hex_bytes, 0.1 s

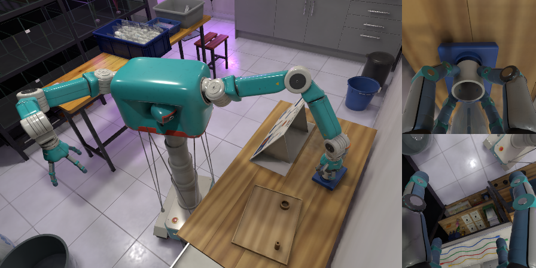R -566 729 616, 0 100 0, 96 0 -28, 126, tips 0 -73 123, 72 0 123, 0 72 123, -72 0 123. L 467 1009 731, 11 99 11, -99 11 1, 34, tips 0 23 123, 25 0 122, 0 -24 122, -22 0 122. Base. Camera 1083, -7 70 71, 100 10 0

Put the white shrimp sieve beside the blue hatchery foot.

8008008008008008000008008008008008008008008008008008008007FB80181C7F280B801D8D800800800800800800800800800800800800800800800
